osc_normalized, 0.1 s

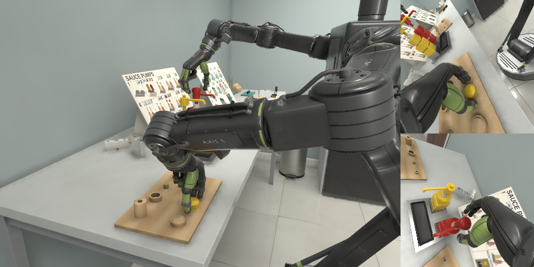R 535 -64 220, -4 -7 -100, 78 62 -8, 52, tips 15 13 124, 24 80 126, 7 80 126, -10 40 62, -21 39 57. L 412 360 26, 0 0 -100, 1 100 0, 51, tips 15 -14 124, 24 -80 125, 6 -80 126, -10 -41 66, -21 -39 59. Base. Camera 232 896 372, 27 -91 -31, -96 -29 0

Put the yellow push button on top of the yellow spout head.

[0.000, 0.000, 0.000, 0.000, 0.000, 0.000, -0.09, 0.000, 0.000, 0.000, 0.000, 0.000, 0.000, 0.000, 0.000, 0.000, 0.000, 0.002, 0.012, -0.003, -0.001, 0.008, 0.000, 0.000, 0.000, 0.000, 0.000, 0.000, -0.06, 0.000, 0.000, 0.000, 0.000, 0.000, 0.000, 0.000, 0.000, 0.000, 0.000, 0.000, 0.000, 0.000, 0.000, 0.000, 0.000, 0.000, 0.000]
